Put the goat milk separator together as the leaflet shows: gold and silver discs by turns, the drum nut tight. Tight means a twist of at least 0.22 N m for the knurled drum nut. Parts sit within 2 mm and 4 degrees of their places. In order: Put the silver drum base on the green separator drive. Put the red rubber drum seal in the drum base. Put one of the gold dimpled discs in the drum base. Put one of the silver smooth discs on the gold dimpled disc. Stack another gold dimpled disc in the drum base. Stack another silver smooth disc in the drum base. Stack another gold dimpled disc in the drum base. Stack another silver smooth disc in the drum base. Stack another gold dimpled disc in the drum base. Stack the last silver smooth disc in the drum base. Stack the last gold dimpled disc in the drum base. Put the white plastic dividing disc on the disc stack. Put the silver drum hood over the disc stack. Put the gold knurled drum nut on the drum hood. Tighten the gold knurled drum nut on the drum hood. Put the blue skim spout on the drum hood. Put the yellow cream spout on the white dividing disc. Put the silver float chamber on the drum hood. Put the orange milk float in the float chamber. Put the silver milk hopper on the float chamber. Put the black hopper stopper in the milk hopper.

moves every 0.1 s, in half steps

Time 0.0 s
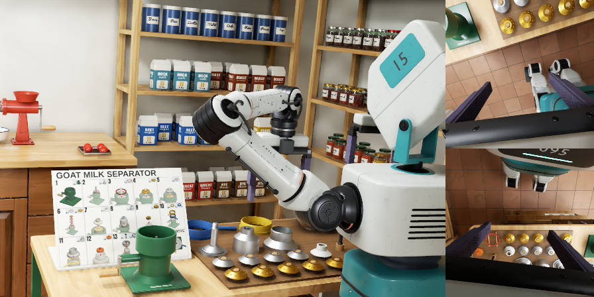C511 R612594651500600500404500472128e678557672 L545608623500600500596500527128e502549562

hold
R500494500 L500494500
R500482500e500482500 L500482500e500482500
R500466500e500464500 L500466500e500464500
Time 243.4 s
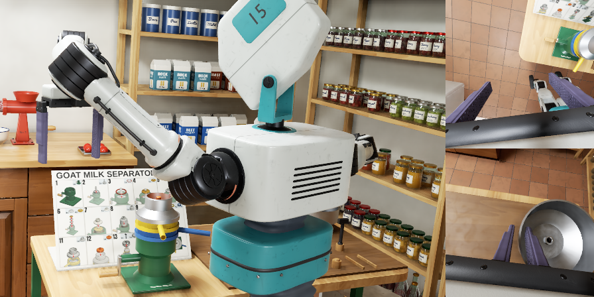C511 R586665791480587545591500541013e614583691 L417585594500600500573500569128e437525522

hold
hold
hold
hold
hold
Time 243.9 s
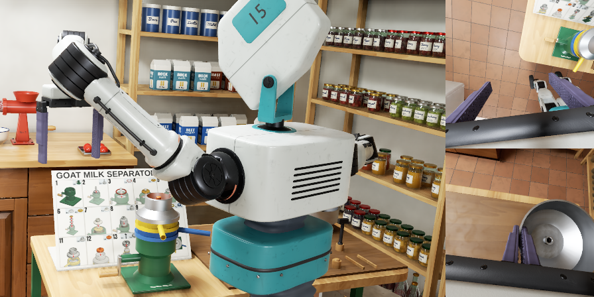C511 R586665791480587545591500541006e614583691 L417585594500600500573500569128e437525522

R499486498
R498472497
R491454489502498499500
R479446473
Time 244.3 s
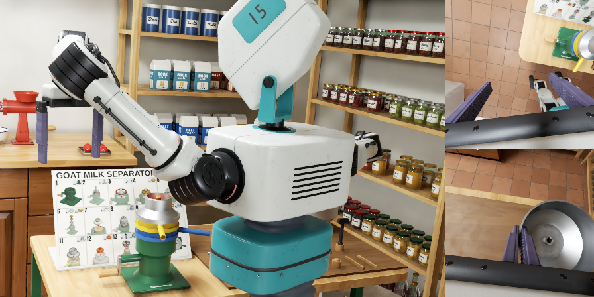C511 R584659789479587545591500542006e617580689 L417585594500600500573500569128e437526522

R459450451500496500500
R442460433501492502500
R434464427500490500500
R430462425500490500500
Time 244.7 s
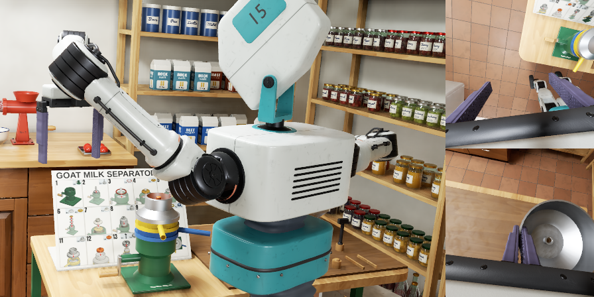C511 R572650774477587544589500546006e627577684 L418585594500600500573500569128e437525522

R428464425500492500500
R426466423500492500500
R430464421500490500500
R431462419500490500500
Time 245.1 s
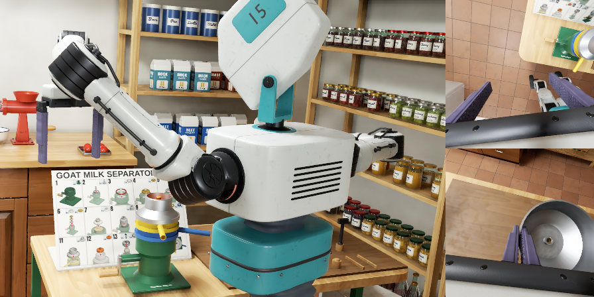C511 R556643757475587543586500551006e631576681 L417585594500600500573500569128e437525522

R430464421500492500500
R427466420500492500500
R426466423500490500500
R429466423499490498500e480486513
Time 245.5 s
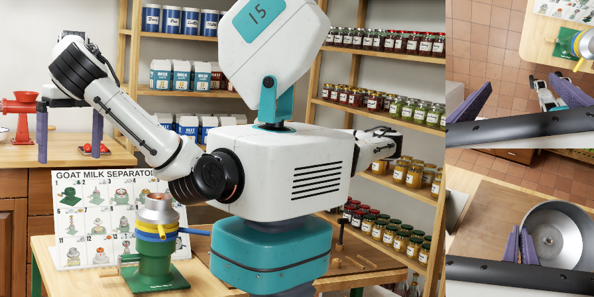C511 R541635740472587541583500556006e630575682 L417585594500600500573500569128e437525522

R431464422499490498500e472480520
R429462423502490499500
R430466421502492499500
R430464421500492500500
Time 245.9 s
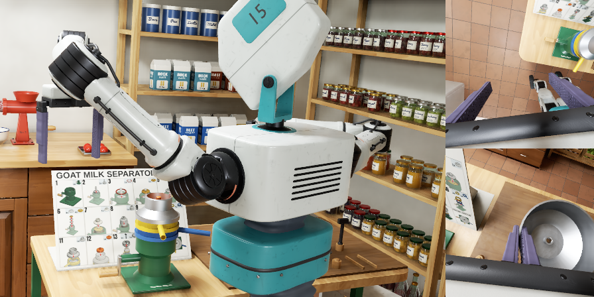C511 R526628723470587539580500561006e622571687 L417585594500600500573500569128e437525522

R430464421500490500500
R428466419500490500500e433470528
R430464418500492500500e429466526
R432462421502492499500e423464522
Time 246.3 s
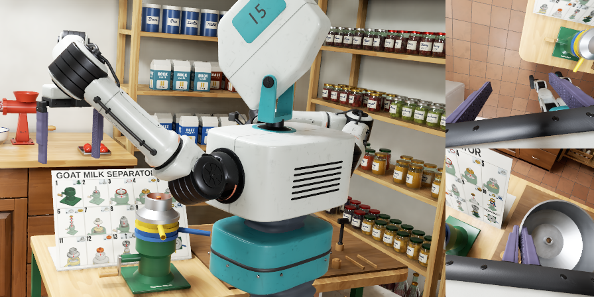C511 R510620705467587537576501565006e609565692 L417585594500600500573500569128e437525522

R431462422502490499500e417462517
R431464422502490499500e413462513
R431464422500492500500e410460505
R431466419500492500500e408460499
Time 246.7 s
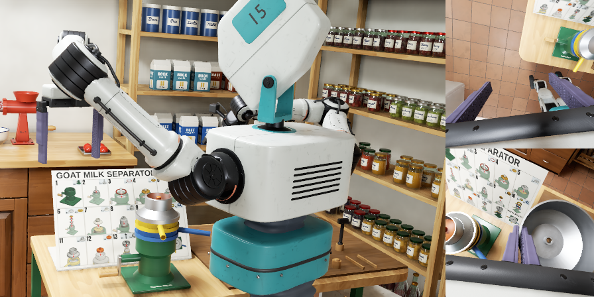C511 R495612687465587535572501570006e589557695 L417585594500600500573500569128e437526522

R430466418503490500500e404462492
R431466419503492500500e404464485
R431466422500492500500e407464476
R434466423500492500500e412466470
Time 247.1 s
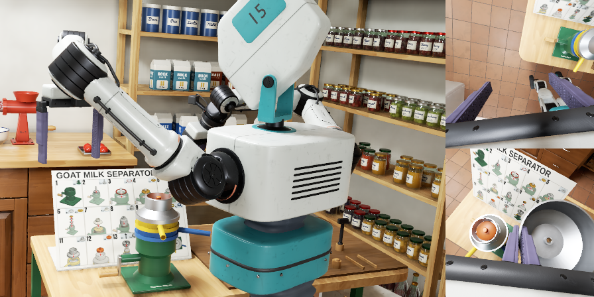C511 R480605670464587533567501574006e568549692 L417585594500600500573500569128e437525522

R432468421501490502500e416470465
R432472421503490500500e415472457
R430476421503492500500
R429478423500492500500
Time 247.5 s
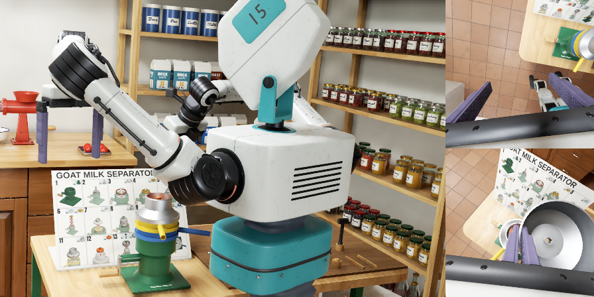C511 R465600652461587531563500578006e549543682 L417585594500600500573500569128e437526522

R433484425500492500500
R441490432503492500500
R457494452503494500500
R473496473501496502500
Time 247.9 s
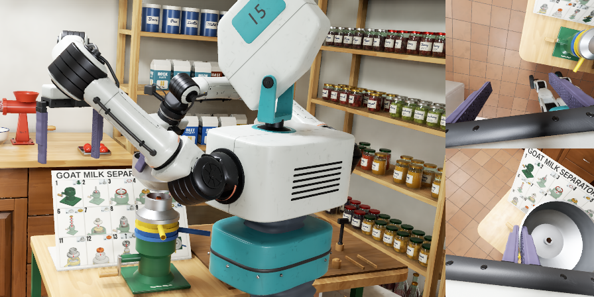C511 R453598639460587529559500581006e535542672 L417585594500600500573500569128e437526522

R489496489
R499498498
hold
hold
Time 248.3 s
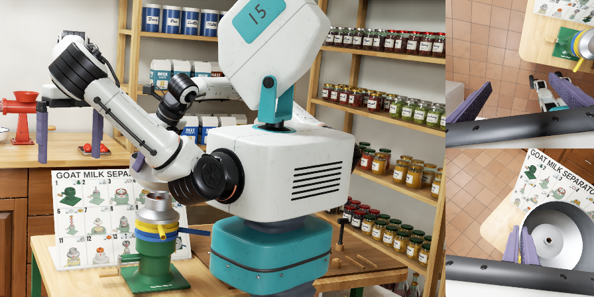C511 R452598638459587528559501581006e534542671 L417585594500600500573500569128e437526522

R500498500503500498500
hold
R500502500
R501510502
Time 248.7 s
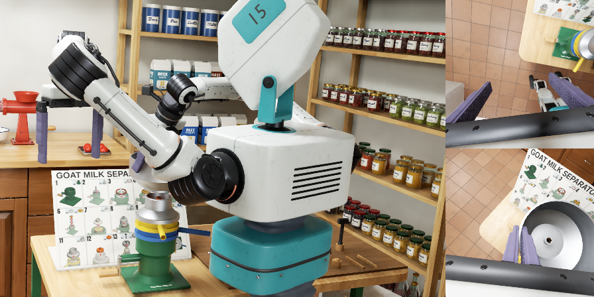C511 R452599638460587529558500581006e534542670 L417585594500600500573500569128e437526522

R501518502503500498500
R500522500
R500522500
R501518502
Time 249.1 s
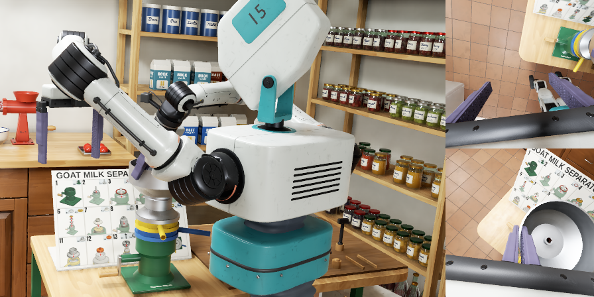C511 R452604638460587530558499581006e533544671 L417585594500600500573500569128e437526522

R503514500
R502508499
hold
R500500500500500500500
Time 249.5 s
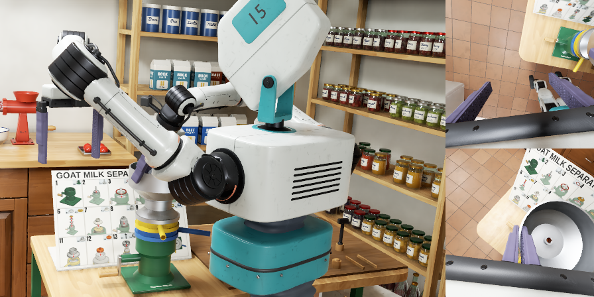C511 R452606638460587529558499581006e532545671 L417585594500600500573500569128e437526522

R502500499
R502498499
hold
hold
R500500500500500500520
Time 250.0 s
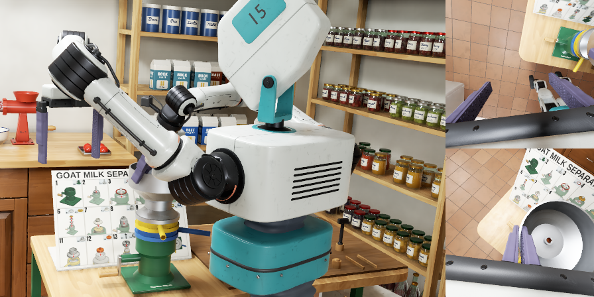C511 R452606638460587529559500581006e533545671 L417585594500600500573500569128e437526522

hold
hold
hold
hold
